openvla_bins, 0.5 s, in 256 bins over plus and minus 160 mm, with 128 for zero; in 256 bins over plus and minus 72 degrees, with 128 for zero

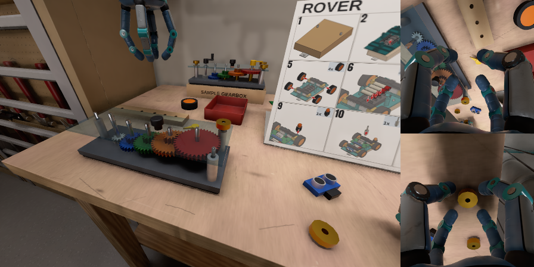R 247 122 133, 0 84 54, -93 20 -31, 41, tips 0 -27 123, 27 0 123, 0 28 123, -27 0 123. L -102 -170 306, 0 84 54, -7 -54 84, 36, tips 0 25 123, 24 0 123, 0 -25 123, -25 0 123. Base. Head 26 33. Camera 198, 0 -84 -55

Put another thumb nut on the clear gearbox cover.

128 133 130 128 128 128 83 128 128 128 128 128 128 128 128 128 128 128 128 128 128 128 128 128 128 73 128 128 128 128 128 128 128 128 128 128 128 128 128 128 128 128 128
